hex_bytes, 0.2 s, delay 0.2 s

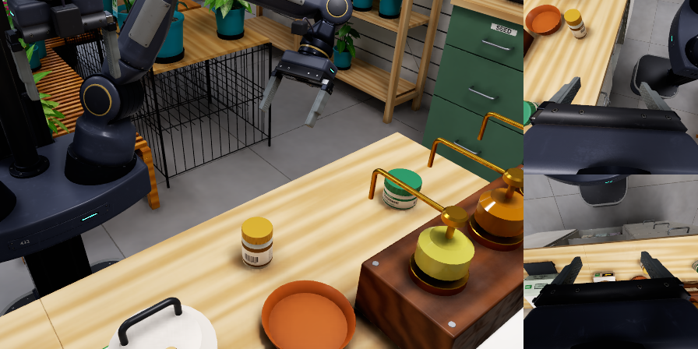R -272 313 656, 0 100 0, 80 0 59, 110. L 51 488 868, -41 73 -55, -74 9 67, 110. Camera 624, 0 59 80, 100 0 0

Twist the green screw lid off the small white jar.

8008008008008008000006D454F868A8A9356173C8
